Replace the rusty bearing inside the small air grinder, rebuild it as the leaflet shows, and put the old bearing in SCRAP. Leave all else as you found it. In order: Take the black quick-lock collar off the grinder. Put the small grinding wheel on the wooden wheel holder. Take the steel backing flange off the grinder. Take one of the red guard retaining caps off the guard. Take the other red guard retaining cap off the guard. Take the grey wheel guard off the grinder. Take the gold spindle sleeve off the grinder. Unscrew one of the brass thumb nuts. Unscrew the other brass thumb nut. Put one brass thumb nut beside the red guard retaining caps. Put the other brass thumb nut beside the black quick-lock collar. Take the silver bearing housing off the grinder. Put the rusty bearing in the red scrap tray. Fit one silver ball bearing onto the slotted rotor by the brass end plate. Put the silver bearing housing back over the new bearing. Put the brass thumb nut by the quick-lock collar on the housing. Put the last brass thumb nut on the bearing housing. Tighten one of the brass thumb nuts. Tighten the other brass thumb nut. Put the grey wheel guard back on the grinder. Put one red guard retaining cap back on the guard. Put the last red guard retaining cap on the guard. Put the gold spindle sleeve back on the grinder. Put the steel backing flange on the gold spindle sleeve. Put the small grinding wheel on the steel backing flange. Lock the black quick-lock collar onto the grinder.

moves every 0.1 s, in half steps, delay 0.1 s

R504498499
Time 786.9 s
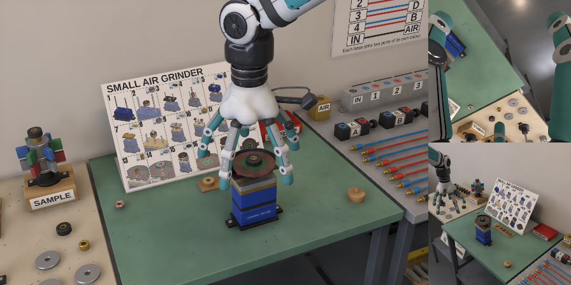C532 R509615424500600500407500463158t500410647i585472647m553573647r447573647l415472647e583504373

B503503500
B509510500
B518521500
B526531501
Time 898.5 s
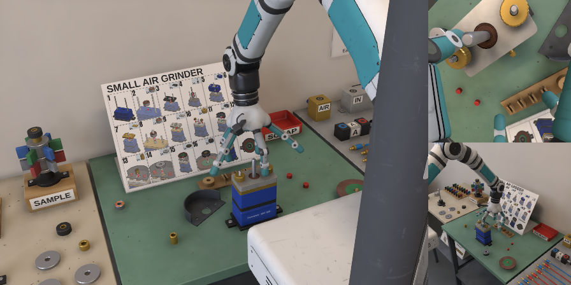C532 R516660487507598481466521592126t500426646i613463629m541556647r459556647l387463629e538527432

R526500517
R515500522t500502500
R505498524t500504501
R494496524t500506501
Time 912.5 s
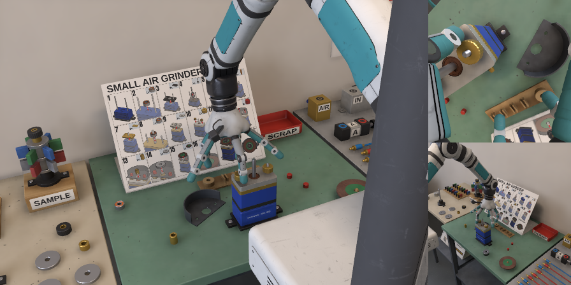C532 R502660482507598481466521592127t500425646i613463629m541556647r459556647l387463629e532527429

R505498524t500503500
R494498522t500504500
R484498524t500506501
R474498517t500509501
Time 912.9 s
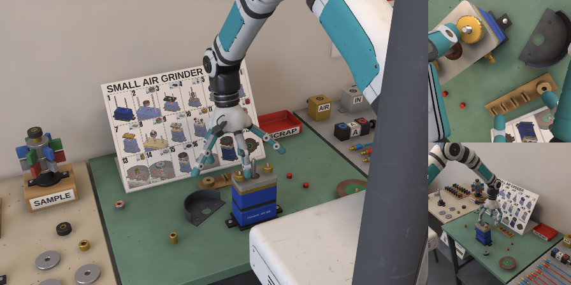C532 R502660487508598480464521591129t500422645i613463629m541556647r459556647l387463629e531530432

R466498507t500511501
R465498488t500509501
R468500474t500506501
R485498469
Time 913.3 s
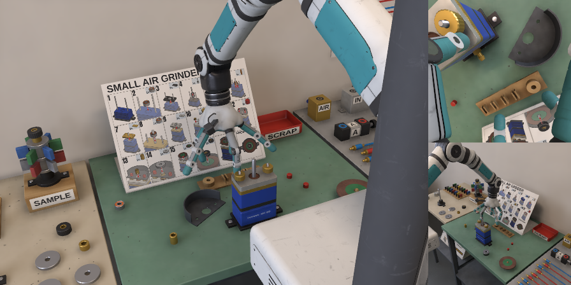C532 R496660487508598481464521591120t500436647i613463629m541556647r459556647l387463629e528532431

R500498468t500498500
R512498471t500496500
R522498478t500493500
R531500485t500490499
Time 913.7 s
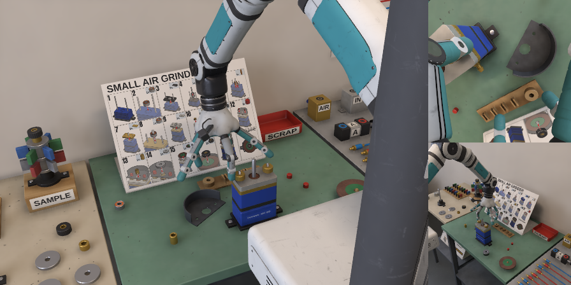C532 R496660481507598481466520592118t500438647i613463629m541556647r459556647l387463629e529528429

R536500492t500489499
R535498490t500492499
R522496485t500497500
R510500483t500501500
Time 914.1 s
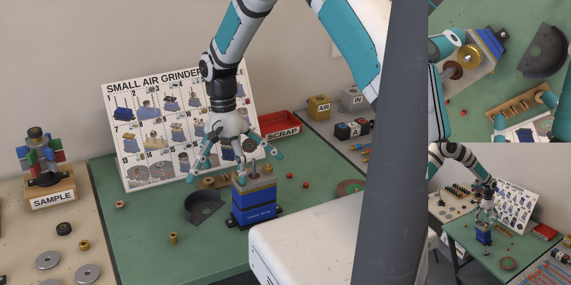C532 R501660479507598481466521592126t500427646i613463629m541556647r459556647l387463629e531526428

Rt500503500
hold
hold
R502474499t500502500m499498500r501499500
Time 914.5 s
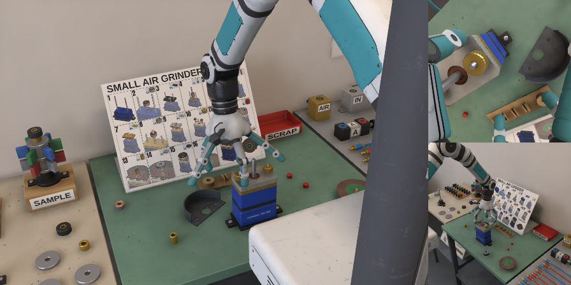C532 R501660478508598481465521591124t500429646i613463629m541556647r459556647l387463629e531525427

R504450499t500505500m497496500r503496500
R504432499503504501500t500508500m495493500r505493500
R505428496504510500500t500511500m494491500r506491500
R507438486512520502500t500509500m493490500r507490500
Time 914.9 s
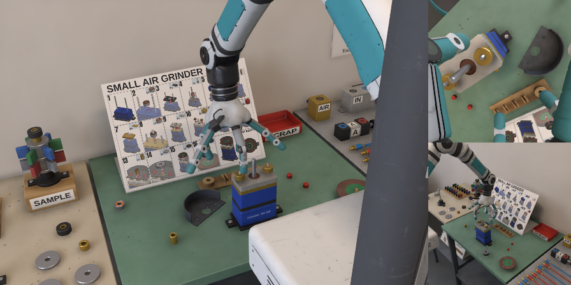C532 R502647478507598482468519593109t500437646i613463629m537550646r463551647l387463629e534518422

R510456477518528501500t500506500m493490500r507490500
R514472466519532503500t500505500m493490500r507490500
R517486461519532505500t500505500m493490500r507490500
R516502464515526505500t500507500m493490500r507490500
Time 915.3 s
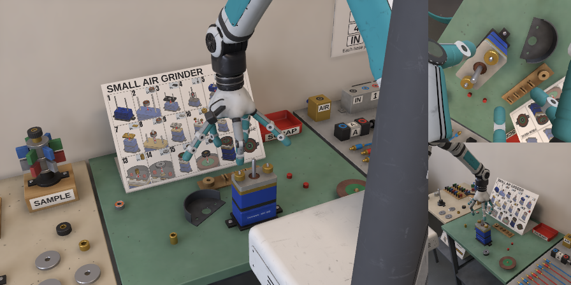C532 R504641472502600495490505599085t500445646i613463629m529539647r471539647l387463629e539508411

R512512471510520503500t500509500m493490500r507490500
R509510486505510502500t500511500m493491500r507490500
Rt500511500m493491500r507490500
R504500499500500500500t500511500m493491500r507491500
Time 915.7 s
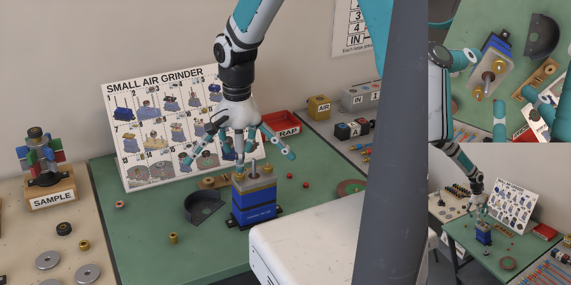C532 R505643468500600500499500600059t500457646i613463629m521528647r480528647l387463629e540506408

Rt500511500m497496500r503496500
Rt500511501m497496500r503497500
Rt500501500m499498499r501498499
Rt500507496i497501503m494491496r506491496l503501503
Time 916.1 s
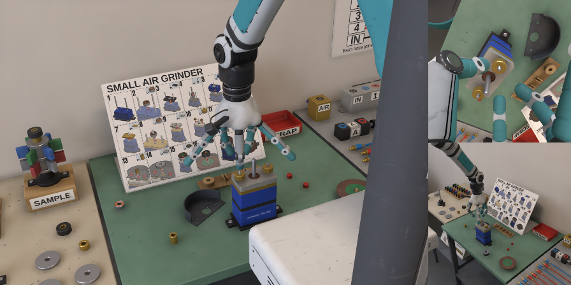C532 R505643468500600500499500600042t500468647i613463629m516523647r484523647l387463629e540506408

R504500499t500502500i500501500m499499500r501499500l500500501
R504516499t500503501i501500500
R503534497
R504544499t500502499i500500499m499499499r501499499
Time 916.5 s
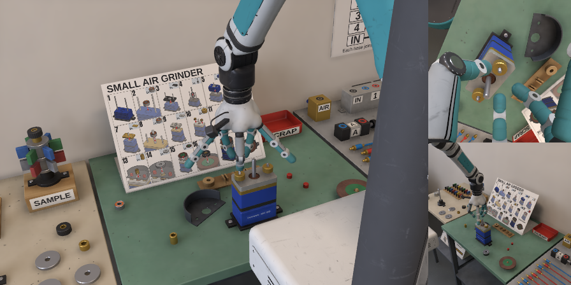C532 R505648468500600500499500600038t500471647i613463629m515521646r485521646l388464630e539508410

R504544499t500502500m501501500r499501500l499499499
R504534499i501499499
R504522499i502499498
R502510499l499500499
